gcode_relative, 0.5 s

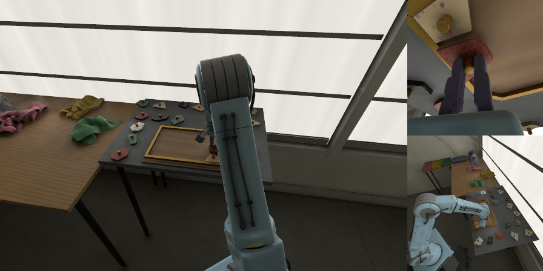R 537 -163 889, -4 5 -100, 78 62 0, 12. Base. Head -27 40. Camera 15 146 1446, 68 -35 -64, -45 -89 0

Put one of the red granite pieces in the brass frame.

G91 G1 X-1.8 Y0.0 Z-11.1 A0.0 B0.0 C0.0 S7.9
